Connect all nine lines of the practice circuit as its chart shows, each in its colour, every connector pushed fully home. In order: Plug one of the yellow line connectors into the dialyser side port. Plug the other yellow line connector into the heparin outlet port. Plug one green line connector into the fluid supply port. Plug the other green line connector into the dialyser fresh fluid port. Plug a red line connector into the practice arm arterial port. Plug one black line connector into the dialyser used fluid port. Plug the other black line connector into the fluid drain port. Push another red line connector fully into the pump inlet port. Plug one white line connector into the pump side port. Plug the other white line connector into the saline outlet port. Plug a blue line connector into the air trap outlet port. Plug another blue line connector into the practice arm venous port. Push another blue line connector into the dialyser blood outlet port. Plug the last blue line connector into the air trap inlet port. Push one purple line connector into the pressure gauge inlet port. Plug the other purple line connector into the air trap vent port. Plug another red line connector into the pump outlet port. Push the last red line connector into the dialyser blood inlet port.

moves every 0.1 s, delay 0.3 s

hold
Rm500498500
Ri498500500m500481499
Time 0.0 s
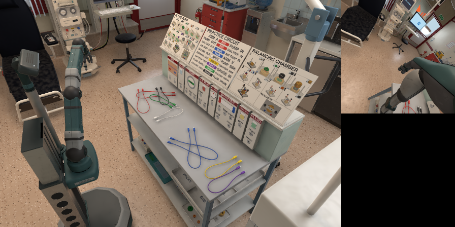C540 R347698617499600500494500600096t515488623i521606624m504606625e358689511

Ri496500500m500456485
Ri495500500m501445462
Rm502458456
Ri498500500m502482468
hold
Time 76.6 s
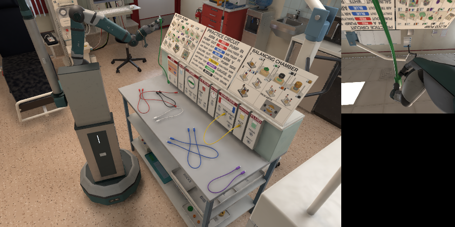C540 R483614612557426465556504583005t518532606i519559608m507545562e363602589

hold
hold
hold
hold
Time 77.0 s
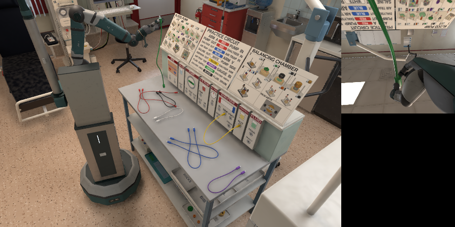C540 R483614612557426465556504583005t518532606i519559608m507545562e363602589

hold
hold
hold
hold
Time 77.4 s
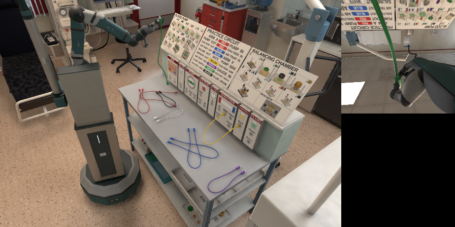C540 R483614612557426465556504583005t518532606i519559608m507545562e363602589

hold
hold
hold
hold
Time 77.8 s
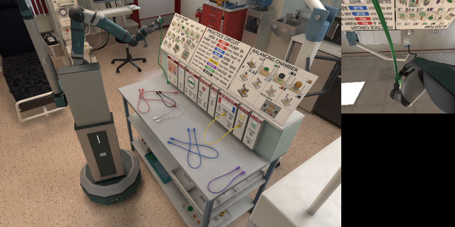C540 R483614612557426465556504583005t518532606i519559608m507545562e363602589

hold
Rt500504498
hold
hold
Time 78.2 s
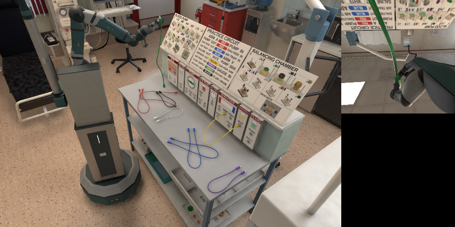C540 R483614612557426465556504583005t518532606i519559608m507545562e363602589

hold
hold
hold
hold
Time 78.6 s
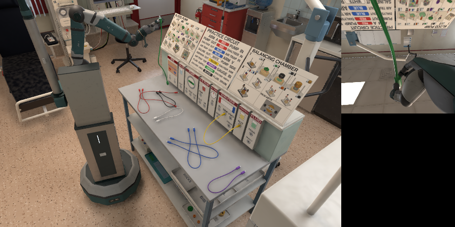C540 R483614612557426465556504583005t518532607i519559608m507545562e363602589

hold
hold
hold
hold
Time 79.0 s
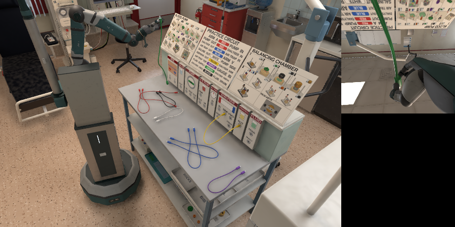C540 R483614612557426465556504583005t518532607i519559608m507545562e363602589

hold
hold
hold
hold
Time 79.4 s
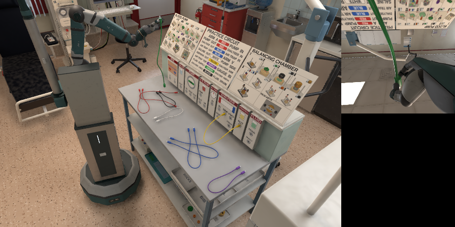C540 R483614612557426465556504583005t518532607i519559608m507545562e363602589

hold
hold
hold
hold
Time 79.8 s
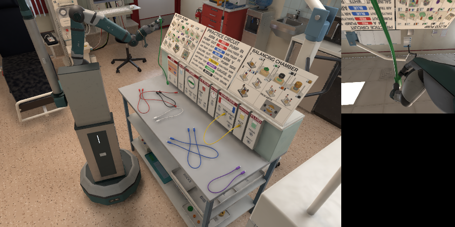C540 R483614612557426465556504583005t518532607i519559608m507545562e363602589

hold
hold
hold
hold
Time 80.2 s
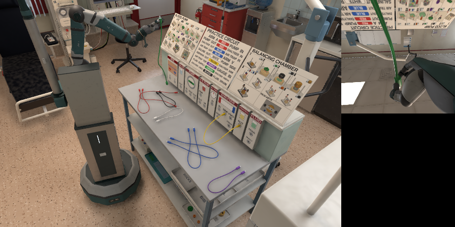C540 R483614612557426465556504583005t518532607i519559608m507545562e363602589

hold
hold
hold
hold
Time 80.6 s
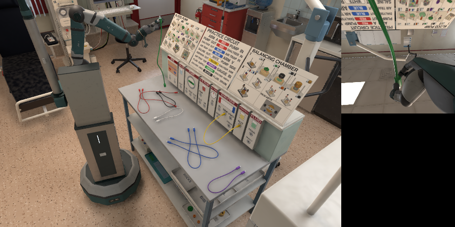C540 R483614612557426465556504583005t518532607i519559608m507545562e363602589

hold
hold
hold
hold
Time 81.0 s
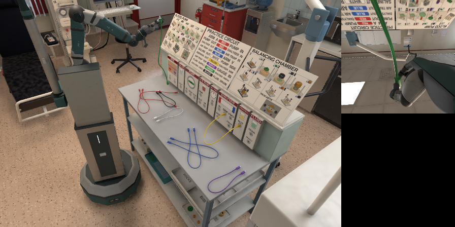C540 R483614612557426465556504583005t518532607i519559608m507545562e363602589

R497505502
R494510505500499500500
R491515507500498500500
R489518508500498500500
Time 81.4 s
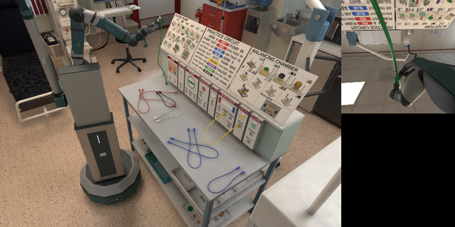C540 R483615612557426465556504583005t518532607i519559608m507545562e363602589

R488519508500497500500
R488519509500497500500
R488520510500497500500
R488521510500497500500
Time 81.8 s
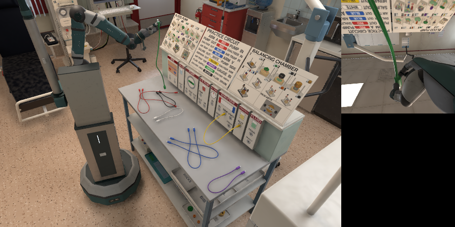C540 R478622615558426467553504585005t518532607i519559608m507545562e364602590

R488520510500497499500
R489518510500497499500
R489518510500497500500
R488519509500497500500
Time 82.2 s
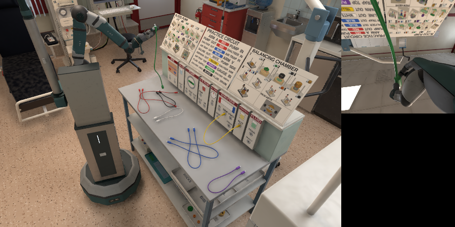C540 R473632620560426469549503587005t518532607i519559608m507545562e367602592

R487519509500497500500
R489519509500497500500
R493512506
hold
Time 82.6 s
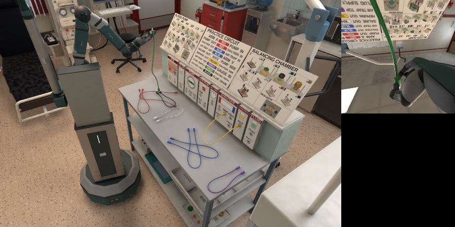C540 R468640624562426472545504589005t518532607i519559608m507545562e370603594

hold
hold
hold
hold
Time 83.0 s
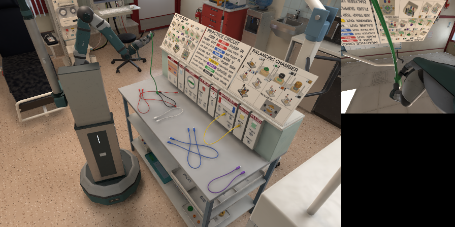C540 R466642625562426473544504590005t518532607i519559608m507545562e372604595

R500500500
hold
B499500501
B492500507
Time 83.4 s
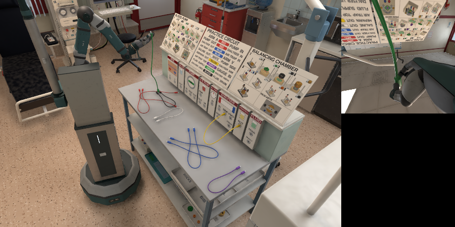C540 R466642625562426473544504590005t518532607i519559608m507545562e372604595

B479500518
B465499530
R501499496500500500500 B453498541
B445498548
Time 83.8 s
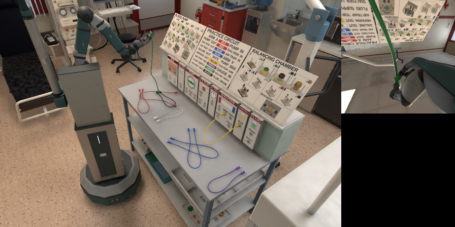C540 R466642625562426474542504591005t518532607i519559608m507545562e373604592

R500500501 B440497552
B438497554
B439497552
B444498547
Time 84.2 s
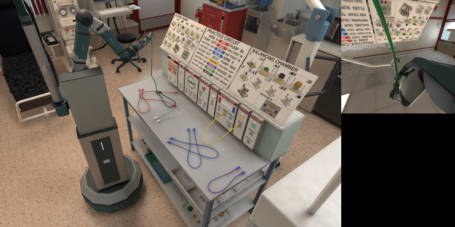C540 R466642618565426483529504596005t518532607i519559608m507545562e378604573

B453498541
B464499532
B477499520
R500500501 B490500507
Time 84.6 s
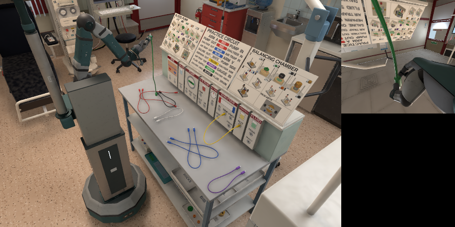C540 R467642611567426492515504599005t518532607i519559608m507545562e386604555

B494500500
B489500498
B480500498
B471500498
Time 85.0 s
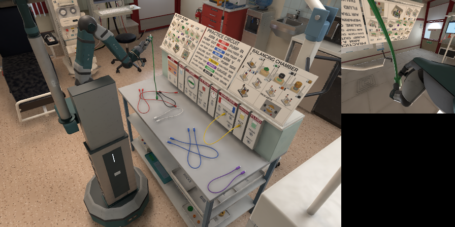C540 R468642609567426495512504599005t518532607i519559608m507545562e389604550

B463500498
B456500497
B450500496
B444500496
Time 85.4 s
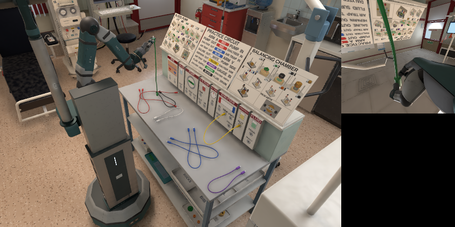C540 R475642599567426494512504599005t518532607i519559608m507545562e396604540

B439500496
B434500495
B431500495
B429500495
